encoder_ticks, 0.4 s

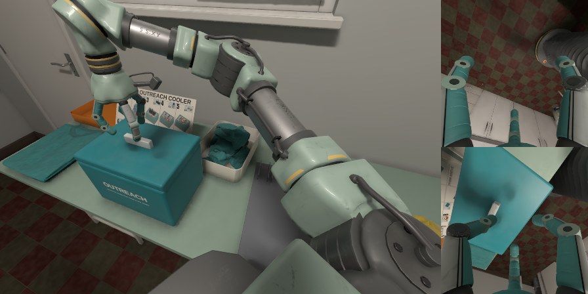R joints 102 22 -78 78 -134 137 65, 551 -113 352, 0 0 -100, -52 86 0, 69, tips 0 -43 147, 37 21 146, -37 21 147. L joints -14 133 17 85 -85 112 -119, 412 466 450, 0 0 -100, 0 -100 0, 142, tips 0 82 147, 71 -41 147, -71 -41 147. Torso joints 397. Base. Head -38 41. Camera 92 -50 640, 59 -46 -66, -62 -79 0
3210,2293,1156,2931,518,3612,2791,69,0,-43,147,37,21,146,-37,21,147,1891,3556,2239,3020,1077,3319,698,142,0,82,147,71,-41,147,-71,-41,147,397,0,0,2048,1614,2517

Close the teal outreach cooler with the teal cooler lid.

done
